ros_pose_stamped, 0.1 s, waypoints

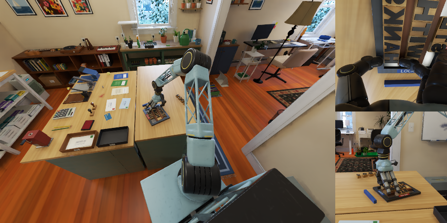R 782 -117 24, 0 6 -100, -5 100 6, 38, tips 0 -32 158, 30 123 159, 0 30 160, -30 125 157. Camera 11 167 846, 60 -31 -74, -45 -89 0
pose: {position: {x: 0.7821, y: -0.1170, z: 0.0239}, orientation: {x: 0.023, y: -0.999, z: -0.028, w: 0.000}}
gripper: {position: 0.0382}
thumb: {thumb_x: 0.0000, thumb_y: -0.0320, thumb_z: 0.1579}
index: {index_x: 0.0303, index_y: 0.1230, index_z: 0.1586}
middle: {middle_x: 0.0000, middle_y: 0.0295, middle_z: 0.1603}
ring: {ring_x: -0.0303, ring_y: 0.1248, ring_z: 0.1566}

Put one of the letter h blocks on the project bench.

pose: {position: {x: 0.7816, y: -0.1170, z: 0.0236}, orientation: {x: 0.023, y: -0.999, z: -0.025, w: 0.003}}
gripper: {position: 0.0293}
thumb: {thumb_x: 0.0000, thumb_y: -0.0270, thumb_z: 0.1579}
index: {index_x: 0.0303, index_y: 0.1258, index_z: 0.1558}
middle: {middle_x: 0.0000, middle_y: 0.0245, middle_z: 0.1603}
ring: {ring_x: -0.0303, ring_y: 0.1249, ring_z: 0.1566}
